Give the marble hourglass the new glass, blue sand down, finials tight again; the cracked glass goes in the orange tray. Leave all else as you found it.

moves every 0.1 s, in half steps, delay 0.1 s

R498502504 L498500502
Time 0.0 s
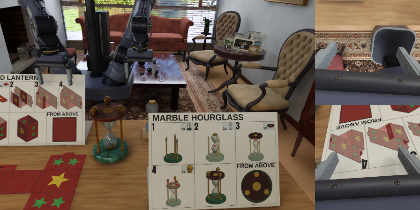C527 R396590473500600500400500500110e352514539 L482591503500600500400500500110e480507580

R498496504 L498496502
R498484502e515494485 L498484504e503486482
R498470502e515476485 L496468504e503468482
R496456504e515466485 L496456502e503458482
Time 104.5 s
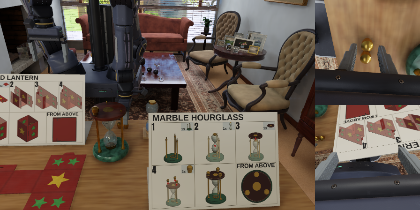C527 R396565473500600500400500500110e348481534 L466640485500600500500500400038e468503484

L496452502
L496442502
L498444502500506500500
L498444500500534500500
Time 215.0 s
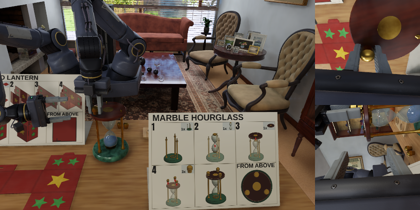C527 R419601442596501529499600500070e339537470 L447599432501600500600499490024e425504503

L502502504500568500500
L502502504500570500500
L502502504500568500500
L502502504500568500500
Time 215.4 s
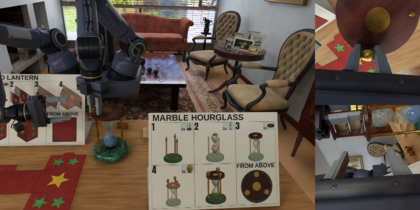C527 R419601442596501529499600500070e339537470 L447599432500600500584499445024e430500502

L502502504500570500500
L502502504500570500500e521510469
L500502504500570500500
L500502504500568500500
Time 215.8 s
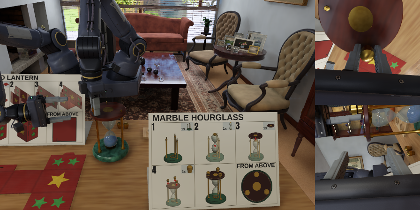C527 R419601442596501529499600500070e339537470 L447599432500600500545499411024e436497502

L500502506500568500500
L500502506500570500500
L500502506500570500500
L500502506500568500500
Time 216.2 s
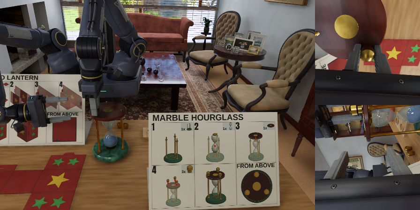C527 R419601442596501529499600500070e339537470 L447599432500600499495499400024e442495501

L500502506500568500500
L502502508500568500500
L500502508500568500500
L500502508500568500500
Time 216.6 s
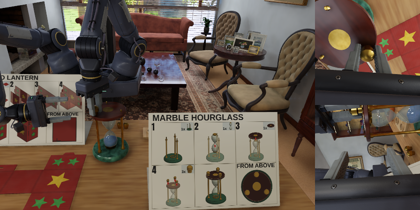C527 R419601442596501529499600500070e339537470 L447599432500600499446499416024e449493500

L502502506500570500500
L504502506500568500500
L504502506500568500500
L504502506502568500500e515520467
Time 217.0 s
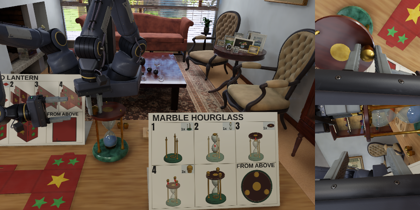C527 R419601442596501529499600500070e339537470 L447599432500600499412499453024e455492499

L504502506502568500500
L504502506500568500500
L506502506500568500500
L506502506500568500500
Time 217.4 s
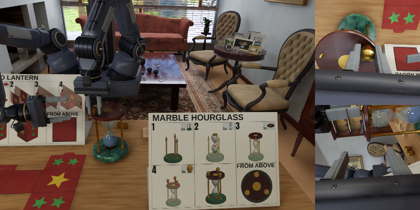C527 R419601442596501529499600500070e339537470 L447599432499600500400499497024e460492498

L506502506500568500500
L508502506500568500500
L508502506500568498500
L508502506500568498500
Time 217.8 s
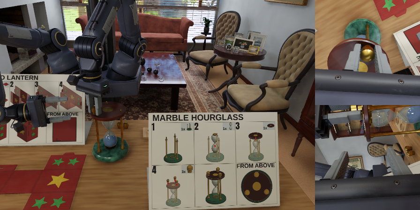C527 R419601442596500529499600500070e339537470 L447599432499600500415499552024e466492497

L508502506502570498500
L508502506502568498500
L508502506500568498500
L508502506500568498500
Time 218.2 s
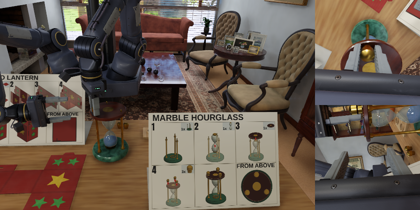C527 R419601442596500529499600500070e339537470 L447599432499600500452500587024e471493496

L508502506500568498500
L506504506500570498500e507524468
L506504506500570498500
L506502506500568498500
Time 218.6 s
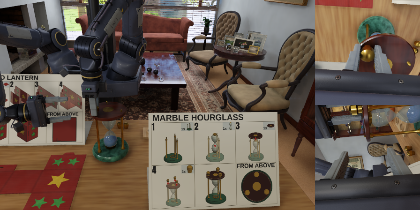C527 R419601442596501529499600500070e339537470 L447599432500600500501500600024e475494495

L506502506500568500500
L506502506500568500500
L504502504500568500500
L504502504500568498500
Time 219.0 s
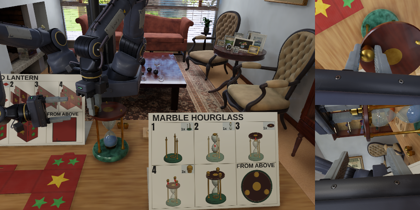C527 R419601442596501529499600500070e339537470 L447599432500600500545500589024e479495494

L504502504500568500500
L506502506500568500500
L506502506500570500500
L504502506500570500500
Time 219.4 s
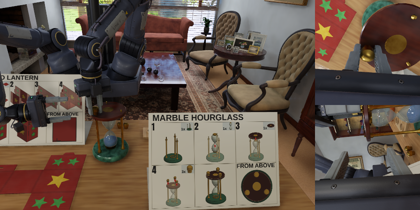C527 R419601442596501529499600500070e339537470 L447599432500600500586500550024e483497492

L504502504500568500500
L504502504500568500500
L504502506500568500500
L504502506500564500500
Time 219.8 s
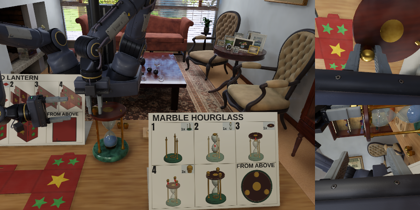C527 R419601442596501529499600500070e339537470 L447599432500600500600500501024e487499491

L502502506500542500500
hold
hold
L502502506500498500515
